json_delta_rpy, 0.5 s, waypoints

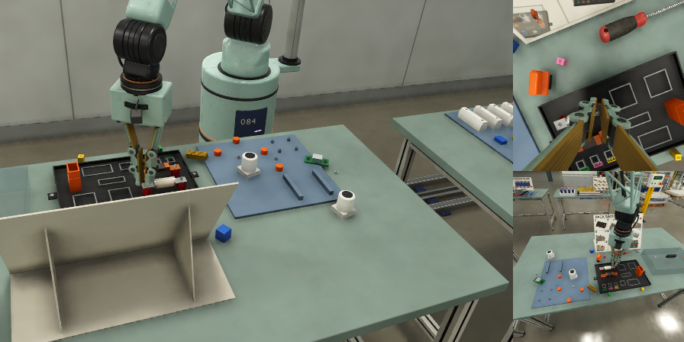R 627 -502 872, 1 0 -100, -50 -87 0, 9. Base. Camera 1671 -719 1617, -74 37 -56, 38 92 10

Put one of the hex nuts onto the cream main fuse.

{"arm": {"position": {"x": 0.8, "y": 0.4, "z": -13.0}, "rotation": {"roll": 0.2, "pitch": 0.7, "yaw": 0.0}, "grip": 0.00}}
